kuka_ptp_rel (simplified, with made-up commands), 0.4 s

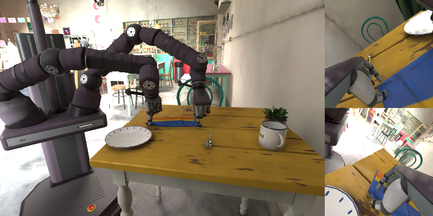R joints -44 79 25 43 0 76 -88, 412 373 25, 0 0 -100, -83 55 0, 12, tips 15 22 139, 14 63 141, 6 35 76, -9 33 65, -22 32 61. L joints 33 30 -8 76 31 54 -92, 540 551 26, 0 0 -100, -83 55 0, 12, tips 15 -22 139, 15 -62 140, 7 -34 75, -9 -33 65, -22 -33 59. Torso joints 388. Camera 1097 19 343, -81 50 -31, 53 84 -3

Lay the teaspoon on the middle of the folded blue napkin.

R: PTP_REL {A1 -0.44, A2 -1.50, A3 0.59, A4 -1.47, A5 -0.08, A6 2.63, A7 1.26}
R: GRIP(19.2)
R: SET_index({index_x 1.0, index_y -0.9, index_z 0.5})
R: SET_middle({middle_x 0.1, middle_y -0.1, middle_z 1.4})
R: SET_ring({ring_x 0.0, ring_y 0.9, ring_z 1.4})
L: PTP_REL {A1 -1.30, A2 -2.04, A3 -0.34, A4 -0.75, A5 -1.36, A6 2.05, A7 2.62}
L: GRIP(20.2)
L: SET_thumb({thumb_x -0.2, thumb_y -1.3, thumb_z -0.2})
L: SET_index({index_x 0.0, index_y 1.5, index_z -0.3})
L: SET_middle({middle_x 0.8, middle_y -0.5, middle_z 2.3})
L: SET_ring({ring_x 0.2, ring_y -0.9, ring_z 1.4})
L: SET_little({little_x -0.4, little_y -0.4, little_z 1.2})
